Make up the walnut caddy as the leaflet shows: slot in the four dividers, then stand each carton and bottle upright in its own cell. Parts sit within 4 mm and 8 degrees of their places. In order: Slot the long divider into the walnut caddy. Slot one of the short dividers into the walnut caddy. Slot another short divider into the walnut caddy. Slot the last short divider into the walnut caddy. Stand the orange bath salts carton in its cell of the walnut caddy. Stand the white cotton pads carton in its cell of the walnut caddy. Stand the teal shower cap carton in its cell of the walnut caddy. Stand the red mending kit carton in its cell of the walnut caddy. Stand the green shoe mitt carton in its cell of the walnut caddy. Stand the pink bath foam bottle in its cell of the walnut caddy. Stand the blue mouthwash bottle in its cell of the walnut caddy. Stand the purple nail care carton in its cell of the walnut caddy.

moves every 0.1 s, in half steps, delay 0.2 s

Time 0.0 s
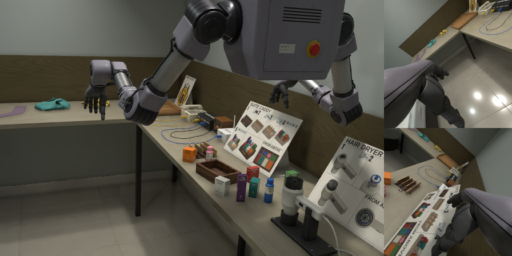C516 R606589677500600500463500593096t515488623i526605624m505606625r484606622l460602603e645575587 L409599625500600500538500407096t515512623i526395624m505394625r484394622l460398603e462571538

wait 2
Rr501490501l500498501
Rr504458494l505476507
Rr505437467l511447495
Rr504448447l512439467
Rr501476456l507460453
Rr500496478l502489465
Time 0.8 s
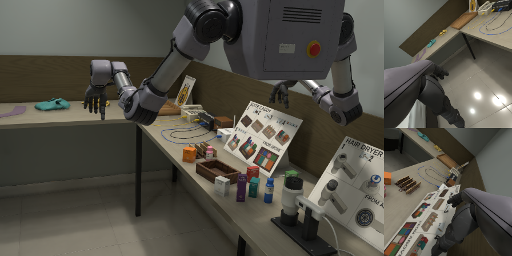C516 R606589677500600500463500593096t515488623i526605624m505606625r488564615l466576610e645575587 L409599625500600500538500407096t515512623i526395624m505394625r484394622l460398603e462571538

Rr500499493l499502484
Rr500500495l500501494
R500494500 L500494500
R500480500e500482500 L500480500e500482500
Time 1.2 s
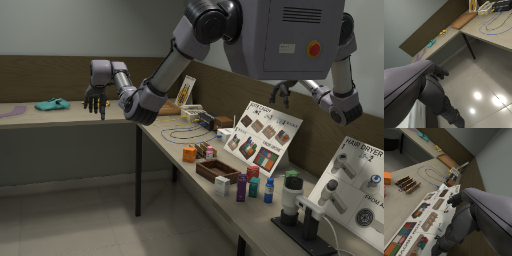C516 R606589677500600500463500593096t515488623i526605624m505606625r489540570l473538563e645575587 L409599625500600500537500407096t515512623i526395624m505394625r484394622l460398603e462571538

R500464500e500464500 L500464500e500464500
R500454500e500454500 L498454501e500454500
R500458500e500458500 L500458500e500458500
R500464500e499460498 L500464500e502460499
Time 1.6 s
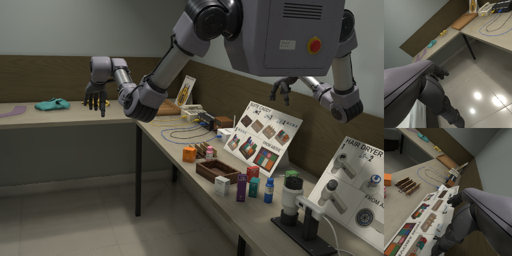C516 R606585677500600500463500593096t515488623i526605624m505606625r489540566l473537560e646570588 L409595625500600500537500407096t515512623i526395624m505394625r484394622l460398603e461567538

R500480500e498474497 L500480500e502474499
L500494500
hold
hold
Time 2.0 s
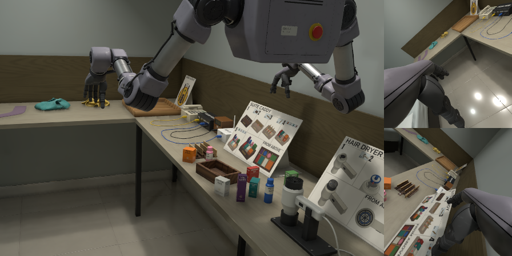C516 R606577677500600500463500593096t515488623i526605624m505606625r489540566l473537560e645563587 L409587625500600500538500407096t515512623i526395624m505394625r484394622l460398603e462559538

hold
R499498498
R497498488
R496500472
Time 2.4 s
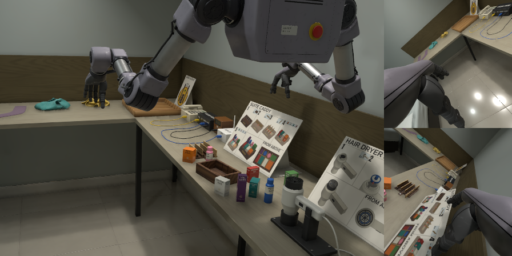C516 R606577677500600500463500593096t515488623i526605624m505606625r489540566l473537560e645563587 L409587625500600500537500407096t515512623i526395624m505394625r484394622l460398603e462559538

R493500445
R488500422
R486500411
R486502414
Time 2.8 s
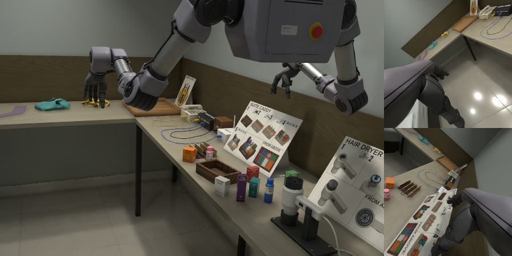C516 R605577671500600500463500593096t515488623i526605624m505606625r489540566l473537560e648563583 L409587625500600500537500407096t515512623i526395624m505394625r484394622l460398603e461559538

R491502437
R493500459
R498500482
hold
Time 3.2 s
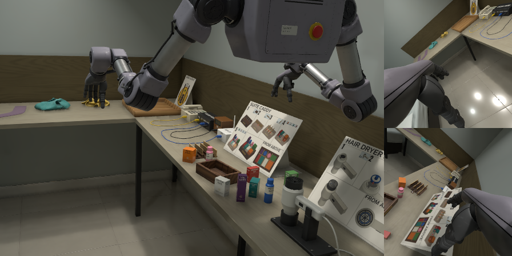C516 R602577654500600501463499593096t515488623i526605624m505606625r489540566l473537560e649566569 L409587625500600500537500407096t515512623i526395624m505394625r484394622l460398603e461559538

hold
hold
B502503499
B506507497
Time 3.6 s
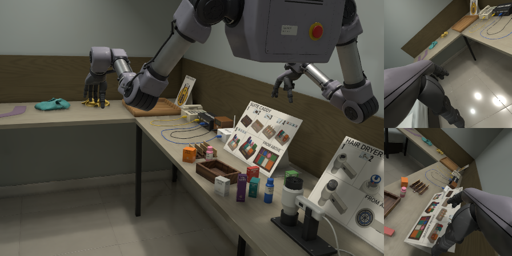C516 R602577651500600500463500593096t515488623i526605624m505606625r489540566l473537560e649566567 L409587625500600500537500407096t515512623i526395624m505394625r484394622l460398603e462559538

B511512495
L498498501 B516517493
B520522491
B524527489
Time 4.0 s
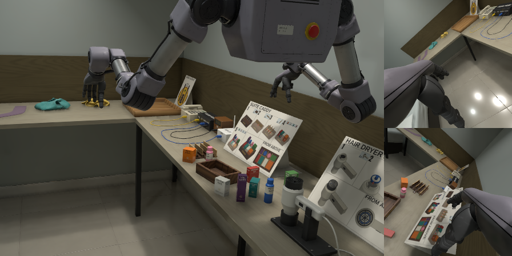C516 R600577652500600500463500593096t515488623i526605624m505606625r489540566l473537560e645566567 L406588628500600500537500407096t515512623i526395624m505394625r484394622l460398603e458559540

B528531488
B532536486
B535540484
B538542483
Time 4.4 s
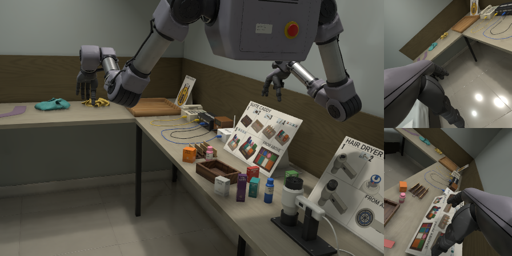C516 R590577656500600500466500594096t515488623i526605624m505606625r489540566l473537560e633566570 L396588638500600500534500406096t515512623i526395624m505394625r484394622l460398603e445559549

B540544482
B543547481
B546550480
B547551479
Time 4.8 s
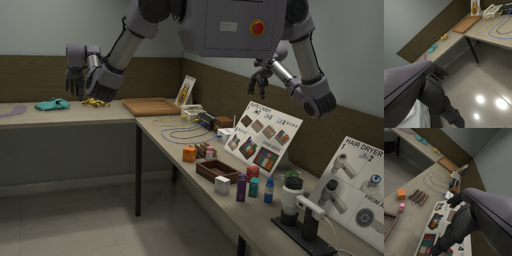C516 R573577663500600500471500596096t515488623i526605624m505606625r489540566l473537560e612566575 L378587655500600500529500404096t515512623i526395624m505394625r484394622l460398603e423559563

B548553478
B549554478
B549554479
B548553479
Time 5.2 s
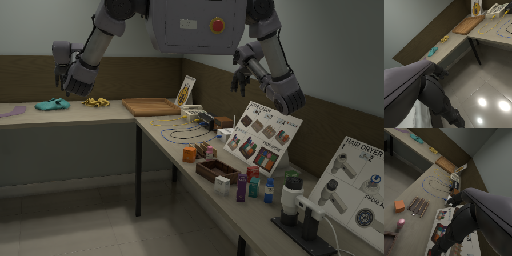C516 R553577673500600500477500597096t515488623i526605624m505606625r489540566l473537560e587566583 L359587677500600500523500403096t515512623i526395624m505394625r484394622l460398603e397559583

B548552478
B548552478
B547551479
B543547481
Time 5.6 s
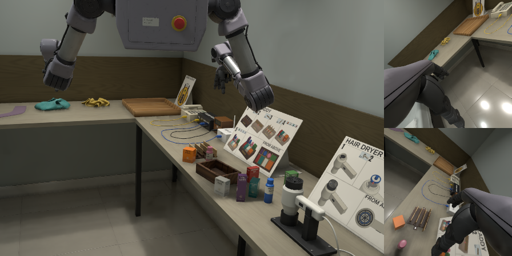C516 R534577685500600500484500599096t515488623i526605624m505606625r489540566l473537560e561566592 L339587701500600500516500401096t515512623i526395624m505394625r484394622l460398603e372559605

B540545482
B538543483
B536540484
B533536486
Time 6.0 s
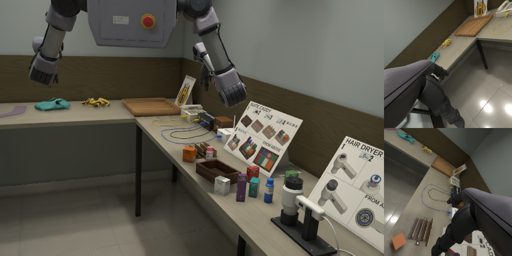C516 R516577697500600500490500599096t515488623i526605624m505606625r489540566l473537560e538566603 L324587725500600500510500401096t515512623i526395624m505394625r484394622l460398603e350559627

B530532487
B525528488
B521524490
B516519493
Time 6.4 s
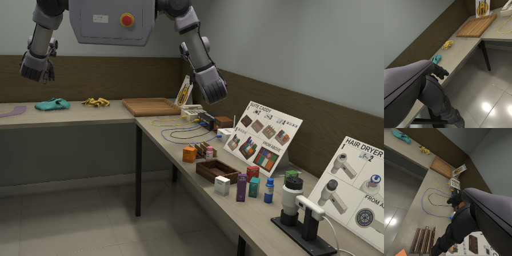C516 R504577707500600500494500600096t515488623i526605624m505606625r489540566l473537560e521566612 L312587743500600500506500400096t515512623i526395624m505394625r484394622l460398603e335559644

B512513495
B508508496
B503504498
hold
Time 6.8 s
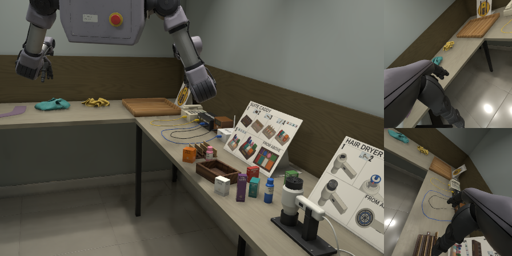C516 R497577712500600500496500600096t515488623i526605624m505606625r489540566l473537560e512566616 L307587753500600500504500400096t515512623i526395624m505394625r484394622l460398603e327559653

hold
R500500500
hold
hold
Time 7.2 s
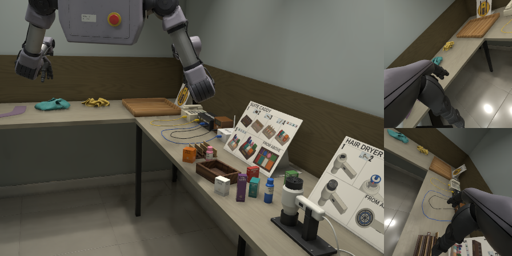C516 R497577712500600500497500600096t515488623i526605624m505606625r489540566l473537560e511566617 L306587754500600500503500400096t515512623i526395624m505394625r484394622l460398603e326559654

hold
R512512500500510500500t500501500i500499500m500499500
R524528501500524500500t500504501i500496501m500495500
R545554500500546500500t500508501i499492501m500492500
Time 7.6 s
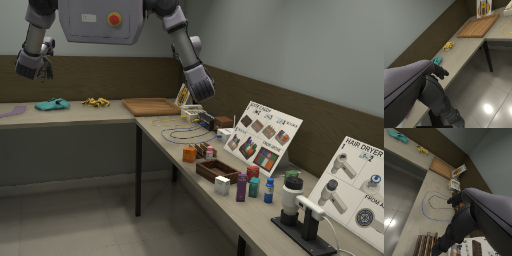C516 R497577712500600500497500600096t515488623i526605624m505606625r489540566l473537560e511566617 L306587754500600500503500400096t515512623i526395624m505394625r484394622l460398603e326559654

R565574499500568500500t500510501i499490501m500490500
R577586498499580498500t500511500i499490500m500489500
R585590500501586497500t500511500i499490500m500489500
R587590502501588497500t500511500i499490500m500489500
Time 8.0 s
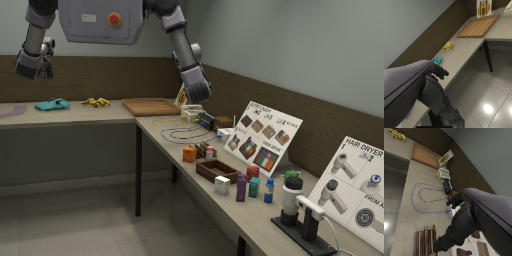C516 R506588712499600500529501596087t515496624i525597626m505599625r489540566l473537560e506568613 L306587754500600500503500400096t515512623i526395624m505394625r484394622l460398603e326559654

R585592500501584497500t500511500i499489500m500489500
R569592501501572497500t500511500i499489500m500489500
R552592500501554497500t500511500i499490500m500489500
R528590499501530497500t500510500i499490500m500489500
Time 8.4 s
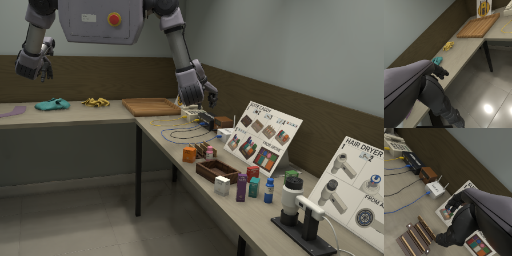C516 R524607712499600500580501560061t515509624i524584626m505585625r489540566l473537560e501571616 L306587754500600500503500400096t515512623i526395624m505394625r484394622l460398603e326559654

R512590500501512497500t500510500i499489500m500489500
R502592499t500509500i499489500m500488500
R500592500500502500500t500510500i499494500m500493500
R500590500t500509500i499494500m500495500
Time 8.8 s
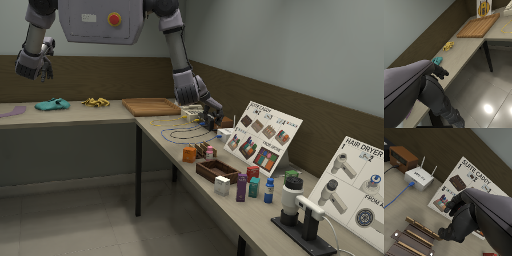C516 R532627712500600500593500537035t515521624i523571626m505571625r489540566l473537560e496572622 L306587754500600500503500400096t515512623i526395624m505394625r484394622l460398603e326559654

R498580501t500503500m500497500
R500560500t500501500i500498500m500499500
R500538500t500506498i500495498m500495498r500500499l500500499
R500518500t500501500i500499500m500499500r500501500
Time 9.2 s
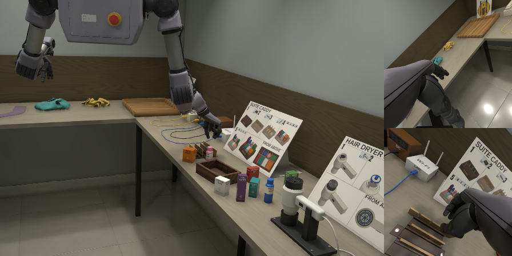C516 R531646712500600499593500536016t515531624i522563626m505563625r489540566l473537560e491573627 L306587754500600500503500400096t515512623i526395624m505394625r484394622l460398603e326559654

Rt500503499i500498499m500498499
R500500500t501507498i500496499m500497499r500500498l500501498
Rt500499501i500501500m500501501r500499500l500500501
R500504500m500502501l500500501
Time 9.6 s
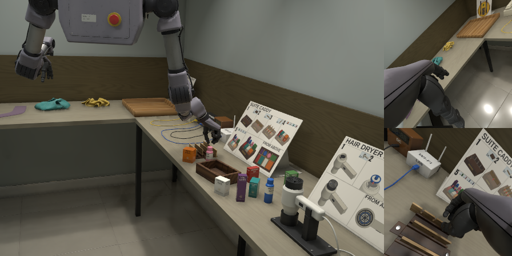C516 R531651712500600500593500536012t515534624i522560625m505560625r489540566l473537559e490573629 L306587754500600500503500400096t515512623i526395624m505394625r484394622l460398603e326559654

R501518502500498500500r500500501
R503534505m500501500
R502534503
R499524503
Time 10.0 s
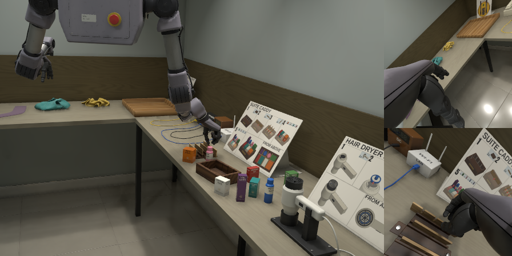C516 R532653712500600500593500537013t515533625i522561625m505561625r489540566l473537560e490573630 L306587754500600500503500400096t515512623i526395624m505394625r484394622l460398603e326559654

R499514498
hold
hold
hold
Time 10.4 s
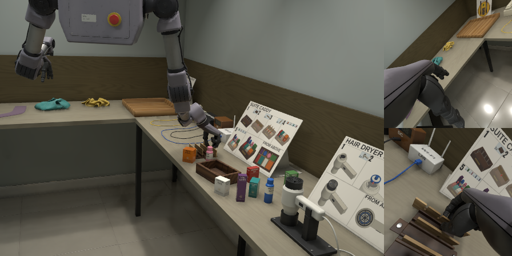C516 R532659713500600500593500537013t515533625i522561625m505561625r489540566l473538560e489573634 L306587754500600500503500400096t515512623i526395624m505394625r484394622l460398603e326559654

Rt500505500i500497500m500497500
Rt500507500i500495500m500495500
Rm500495500
Rt500506500i500495500m500495500
Rt500505500i500495500m500495500
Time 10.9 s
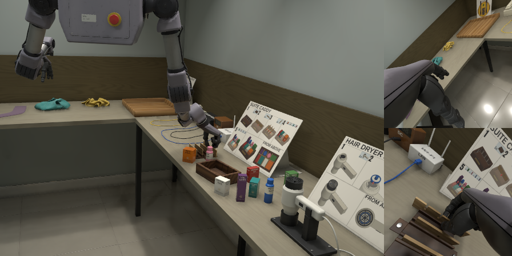C516 R532659713500600500593500537008t515536625i521559625m505559625r489540566l473538560e489573634 L306587754500600500503500400096t515512623i526395624m505394625r484394622l460398603e326559654

Rt500502499i499495500m500499500
R500496500t501510496i500496498m500497498
R500490500t503524489i499491495m500491494r500500498l500500498
R500476500t505536482i499485492m500485491r500500497
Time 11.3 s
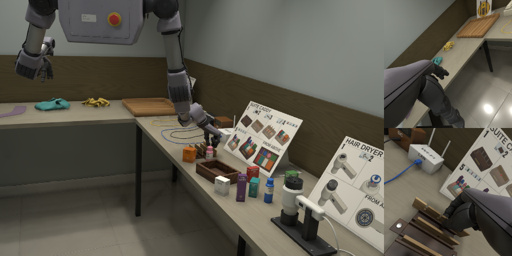C516 R532659713500600500593500537001t515539626i521555626m505555626r489540566l473538560e489573634 L306587754500600500503500400096t515512623i526395624m505394625r484394622l460398603e326559654

R500462500t505536480i499482491m500483490l500500497
R502454499t506535481r500500497
R501452502r500500497l500500498
R500464500t506534482l500500498
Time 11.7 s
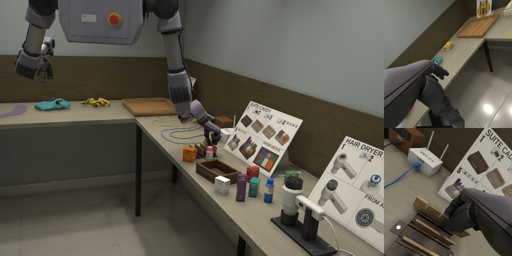C516 R532654713500600500593500537000t514542624i521555625m505555625r489540563l473538557e490573630 L306587754500600500503500400096t515512623i526395624m505394625r484394622l460398603e326559654

R498484501r500500497l500500498
hold
Rr500501497l500501498
R500500500
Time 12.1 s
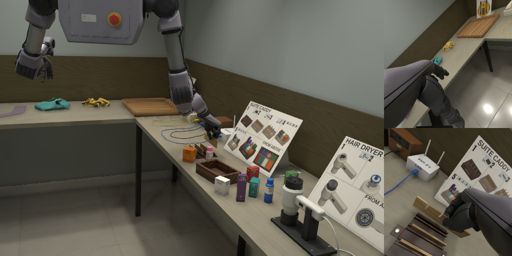C516 R532646713500600500593500537000t514542624i521555625m505555625r489540560l473538555e492573627 L306587754500600500503500400096t515512623i526395624m505394625r484394622l460398603e326559654

R501490497500494500500
R500474496502488499500r500501499l500501498
R502454489502478499500
R502436485500462500500
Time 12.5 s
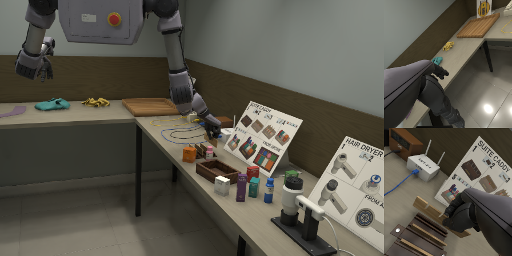C516 R532645713500600500592500539000t514542624i521555625m505555625r488541557l473538553e492573627 L306587754500600500503500400096t515512623i526395624m505394625r484394622l460398603e326559654

R500440478500446500500r500501499l500501499
R500464474500436500500
R500484469500430500500
R501494468500428500500
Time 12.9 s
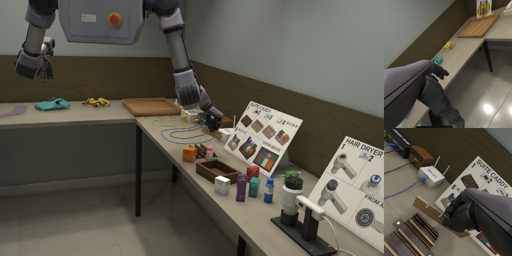C516 R532634710501600501579499562000t514542624i521555625m505555625r488542556l472539551e500571614 L306587754500600500503500400096t515512623i526395624m505394625r484394622l460398603e326559654

R502500470500430500500
R501500468501430502500
R501500468501432502500
R504500469501436502500
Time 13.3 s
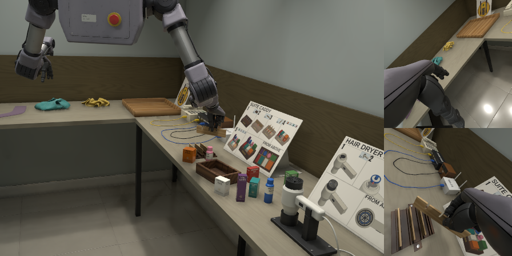C516 R532632703502600500537499593000t514542624i521555625m505555625r488543556l472540551e514563602 L306587754500600500503500400096t515512623i526395624m505394625r484394622l460398603e326559654

R502500470501438502500
R501500468500438500500
R503500467500440500500
R504500469501442502500
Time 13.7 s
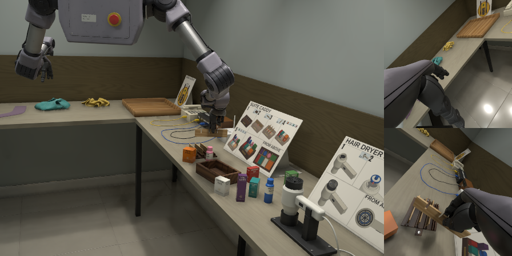C516 R532632696501600502489498599000t514542624i521555625m505555625r488543556l472540551e528551598 L306587754500600500503500400096t515512623i526395624m505394625r484394622l460398603e326559654

R504500469499444503500
R502500470498446501500
R502500470500446500500
R502498470501450502500
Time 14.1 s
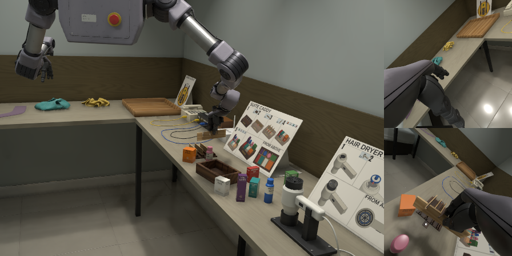C516 R532632690500600502448498585000t514542624i521555625m505555625r488543556l472540551e540540601 L306587754500600500503500400096t515512623i526395624m505394625r484394622l460398603e326559654

R503498472499452503500
R503500472499452503500t507533482i498481491
R502500470499454503500
R504500469500456500500
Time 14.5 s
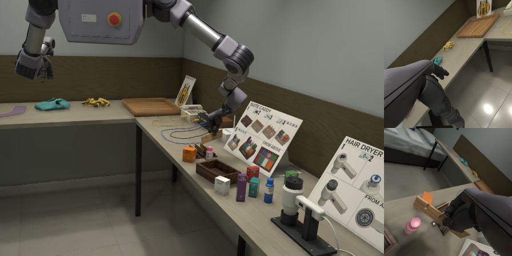C516 R532632683499600503420498559000t514542624i521555625m505555625r488543556l472540551e544535606 L306587754500600500503500400096t515512623i526395624m505394625r484394622l460398603e326559654

R503500467500458500500
R502500470498460501500
R502500470498462501500
R500500469500464500500
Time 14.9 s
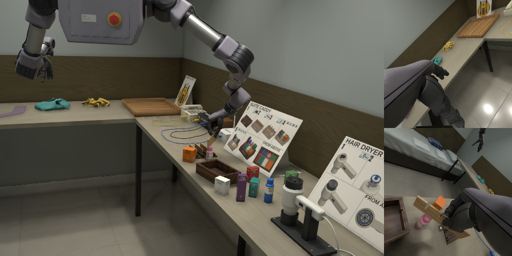C516 R532632676498600504404497529000t515542624i521555625m505555625r488543556l472540551e545535608 L306587754500600500503500400096t515512623i526395624m505394625r484394622l460398603e326559654

R501500468500464500500
R501500468498466501500
R501500471498468501500
R500500469500470500500
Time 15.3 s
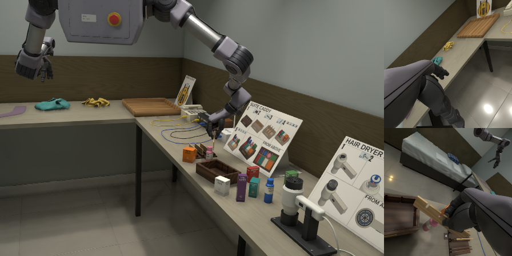C516 R533632670497600503400497502000t515542624i521555625m505555625r488543556l472540551e544536609 L306587754500600500503500400096t515512623i526395624m505394625r484394622l460398603e326559654

R500500469500472500500
R501500468498474501500
R502500470499476503500
R501500468501476502500
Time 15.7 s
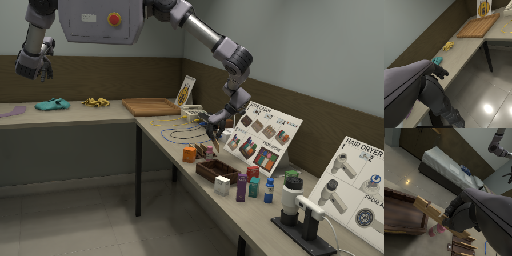C516 R533632663496600502402496479000t515542624i521555625m505555625r488543556l472540551e544536608 L306587754500600500503500400096t515512623i526395624m505394625r484394622l460398603e326559654

R501500468500478500500
R500500469500482500500
R500500469498482501500
R502500470498484501500
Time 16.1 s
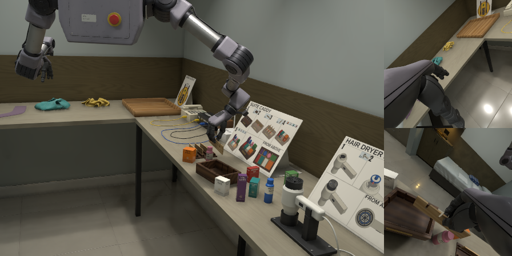C516 R533632656494600502408495462000t515542624i521555625m505555625r488543556l472540551e544536606 L306587754500600500503500400096t515512623i526395624m505394625r484394622l460398603e326559654

R501500471500486500500
R500500469500488500500
R501500468498488501500
R501500468498490501500
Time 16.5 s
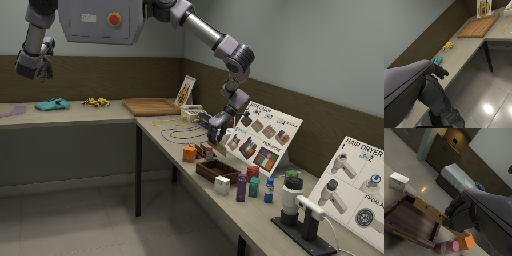C516 R533632650494600501413495451000t515542624i521555625m505555625r488543556l472540551e545534604 L306587754500600500503500400096t515512623i526395624m505394625r484394622l460398603e326559654

R500498469501492502500
R501498471501494502500
R502504473
R499514477
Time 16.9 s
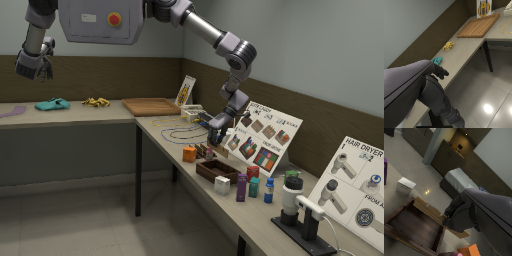C516 R533632643493600500417494445000t515542624i521555625m505555625r488543556l472540551e546530602 L306587754500600500503500400096t515512623i526395624m505394625r484394622l460398603e326559654

R498516482
R500508493
hold
R501500502500498500500
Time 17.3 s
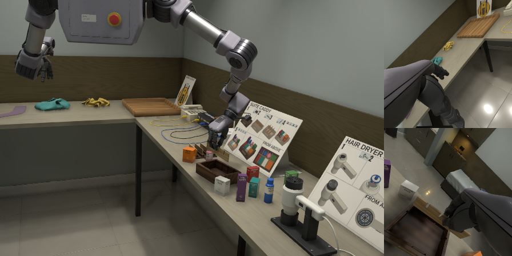C516 R533634638493600500418494443000t515542624i521555625m505555625r488543556l472540551e546530600 L306587754500600500503500400096t515512623i526395624m505394625r484394622l460398603e326559654

R500500500
hold
R501514497
R502542496i498480490
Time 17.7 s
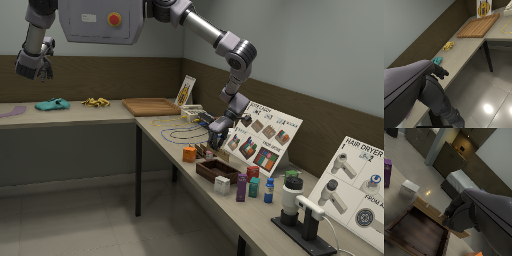C516 R533634638492600500418494443000t515542624i521555625m505555625r488543556l472540551e545530600 L306587754500600500503500400096t515512623i526395624m505394625r484394622l460398603e326559654

R498552497
R496544498
R500526500
hold
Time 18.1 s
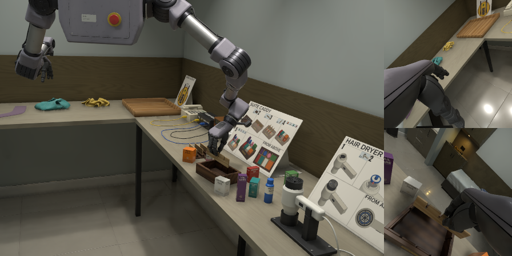C516 R533641637492600500418493443000t515542624i521555625m505555625r488543556l472540551e539539599 L306587754500600500503500400096t515512623i526395624m505394625r484394622l460398603e326559654

hold
R500500500
hold
R500504500
